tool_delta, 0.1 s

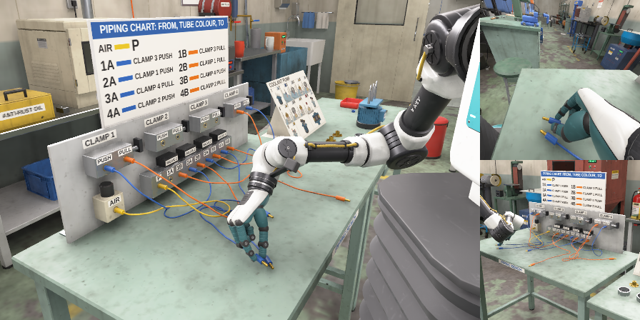R 38 494 664, 24 88 -41, -85 -1 -53, 1, tips 16 34 125, 16 56 126, 7 44 66, -10 42 59, -21 41 53. Base. Camera 528, 0 38 92, 100 -1 0

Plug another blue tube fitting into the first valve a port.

R497487499503500494499t501507498i501494498m500500500r500500500l500500500 B500500500
